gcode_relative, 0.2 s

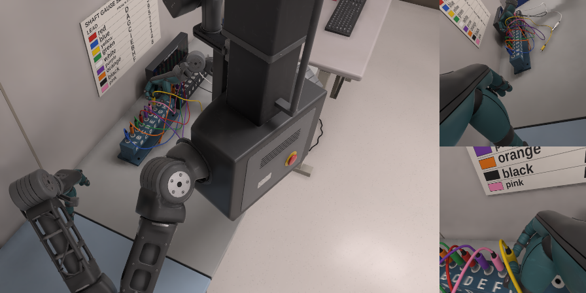R 516 -51 120, -27 68 -68, 94 35 -2, 2, tips 16 34 107, 18 57 109, 6 45 63, -10 43 55. L 255 397 228, -1 0 -100, -64 77 0, 96, tips 15 12 123, 21 -106 124, 4 -106 125, -13 -107 122. Base. Camera -414 559 1148, 45 -47 -76, -70 -71 3

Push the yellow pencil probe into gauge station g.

T1 G91 G1 X0.0 Y0.1 Z-4.8 A0.0 B0.0 C0.0 S0.0
T1 M100 (thumb) -0.8 -4.5 2.5
T1 M100 (index) -1.1 3.0 2.1
